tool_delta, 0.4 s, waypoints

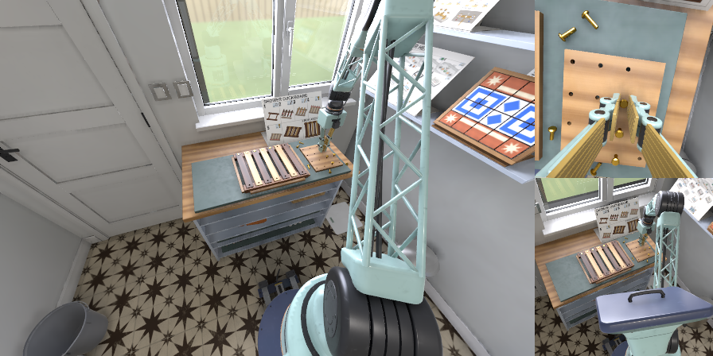R 343 684 884, 0 100 0, 95 0 31, 14. Camera 749, 0 74 68, 100 0 0

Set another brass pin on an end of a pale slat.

R503490460500500499486
